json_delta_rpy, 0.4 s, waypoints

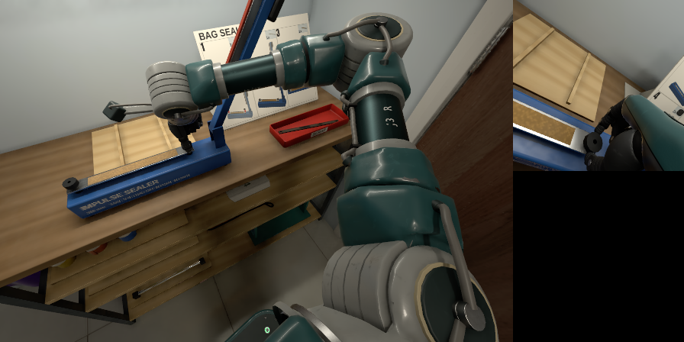R 549 -159 98, -1 0 -100, 94 -33 -1, 15, tips 14 26 124, 15 68 125, 6 43 67, -10 40 59, -21 40 54. Base. Camera 114 -51 471, 51 -40 -77, -62 -79 0

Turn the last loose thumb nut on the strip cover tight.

{"arm": {"position": {"x": 1.6, "y": -0.3, "z": 0.8}, "rotation": {"roll": 0.2, "pitch": -0.3, "yaw": 44.6}, "grip": 0.10, "thumb": {"thumb_x": 0.9, "thumb_y": 3.9, "thumb_z": 0.0}, "index": {"index_x": -0.5, "index_y": -2.1, "index_z": 0.0}, "middle": {"middle_x": 0.0, "middle_y": 0.0, "middle_z": 7.0}, "ring": {"ring_x": 0.0, "ring_y": 0.0, "ring_z": 7.0}, "little": {"little_x": 0.0, "little_y": -1.0, "little_z": 6.0}}, "base": {"forward": 0.1, "left": -0.1, "turn_left": 0.0}}
